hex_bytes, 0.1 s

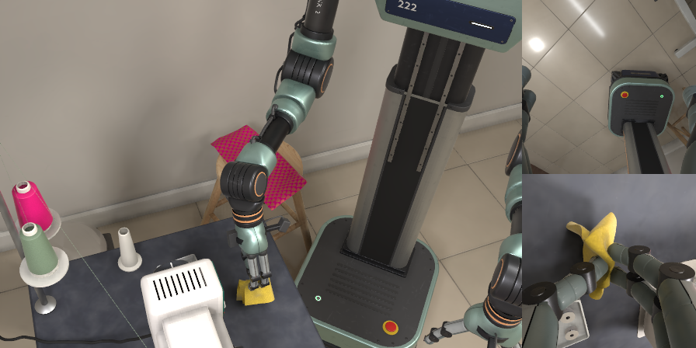R 34 1053 668, 13 93 -33, 36 -35 -86, 0, tips 0 -9 146, 12 7 147, -12 5 147. L 412 964 470, 0 100 0, -91 0 41, 126, tips 0 75 145, 12 -74 147, -12 -74 147. Camera 1891, 3 74 68, 100 -4 0

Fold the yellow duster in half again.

80F7E57E371D80A813FFF800800800800800800800800800800800800800800800000800800800800800800800800800
